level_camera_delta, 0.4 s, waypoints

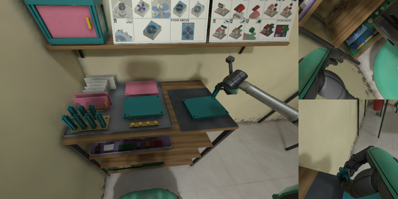R 430 372 496, -10 77 63, 99 6 9, 15, tips 18 33 125, 23 62 126, 6 63 125, -10 43 56, -22 42 51. L -248 815 -107, -7 100 3, 1 3 -100, 96, tips 15 12 123, 21 -106 124, 4 -106 125, -13 -107 122, -28 -104 102. Base. Head -6 36. Camera 1283, 1 70 72, 100 -1 0

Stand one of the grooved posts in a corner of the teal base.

R499502499500500500485t503518494i499490497m500493497r500499500l501499500 L500500500t500500500i500500500m500500500 B500500500
